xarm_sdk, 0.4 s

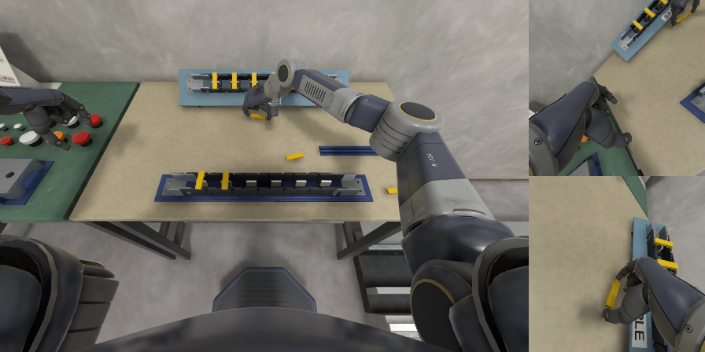R 678 26 866, 25 -7 -97, 28 96 0, 43, tips 15 7 124, 15 86 125, 7 43 75, -10 40 66, -21 39 59. L 433 438 1032, 0 0 -100, -99 17 0, 43, tips 16 -7 124, 14 -87 125, 6 -44 74, -10 -40 66, -21 -39 59. Base. Head 0 58. Camera 103 2 1371, 53 0 -85, 0 -100 0
right.set_servo_cartesian([678.1, 26.0, 865.5, 179.8, 15.2, 163.6])
right.set_gripper_position(379)
right.move_thumb(15.1, 7.2, 124.1)
right.move_index(15.4, 86.4, 125.3)
right.move_middle(6.5, 43.4, 74.5)
right.move_ring(-9.9, 40.1, 65.8)
right.move_little(-21.1, 39.5, 59.2)
left.set_servo_cartesian([432.6, 438.2, 1031.8, 179.9, 0.2, -99.7])
left.set_gripper_position(383)
left.move_thumb(15.5, -6.9, 124.3)
left.move_index(14.5, -86.5, 125.1)
left.move_middle(6.2, -43.7, 74.3)
left.move_ring(-9.7, -39.8, 66.3)
left.move_little(-21.3, -38.6, 59.2)
base.move(0.0, 0.0, 0.0)
head.move(0.1, 58.0)

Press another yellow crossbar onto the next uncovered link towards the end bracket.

right.set_servo_cartesian([677.8, 24.5, 864.9, 179.9, 15.2, 163.6])
right.set_gripper_position(315)
right.move_thumb(15.1, 12.1, 124.1)
right.move_index(15.4, 81.4, 125.3)
right.move_middle(6.5, 43.4, 74.6)
right.move_ring(-9.9, 39.9, 65.4)
right.move_little(-21.6, 39.4, 59.3)
left.set_servo_cartesian([432.6, 438.2, 1031.9, 179.9, 0.2, -99.7])
left.set_gripper_position(382)
left.move_thumb(15.5, -7.0, 124.3)
left.move_index(14.6, -87.0, 125.0)
left.move_middle(6.2, -43.7, 74.4)
left.move_ring(-9.8, -40.0, 65.5)
left.move_little(-21.1, -38.7, 59.3)
head.move(-0.1, 57.9)
